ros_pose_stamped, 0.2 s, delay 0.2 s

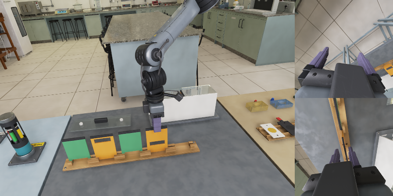R 302 -578 950, 0 1 -100, -61 -79 0, 30. L 568 -7 1131, 0 0 -100, 0 -100 0, 94. Base. Camera 708 -177 1415, -58 -64 -50, -71 70 -7
right_pose: {position: {x: 0.3019, y: -0.5779, z: 0.9504}, orientation: {x: -0.946, y: 0.323, z: 0.001, w: 0.002}}
right_gripper: {position: 0.0303}
left_pose: {position: {x: 0.5684, y: -0.0072, z: 1.1314}, orientation: {x: 1.000, y: 0.000, z: 0.000, w: 0.000}}
left_gripper: {position: 0.0940}
base: {forward: 0.0000, left: 0.0000, turn_left: 0.000}

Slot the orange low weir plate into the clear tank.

right_pose: {position: {x: 0.3025, y: -0.5784, z: 0.9298}, orientation: {x: -0.946, y: 0.323, z: 0.000, w: 0.002}}
right_gripper: {position: 0.0143}
left_pose: {position: {x: 0.5685, y: -0.0070, z: 1.1315}, orientation: {x: 1.000, y: 0.000, z: 0.000, w: 0.000}}
base: {forward: -0.0001, left: 0.0002, turn_left: 0.000}
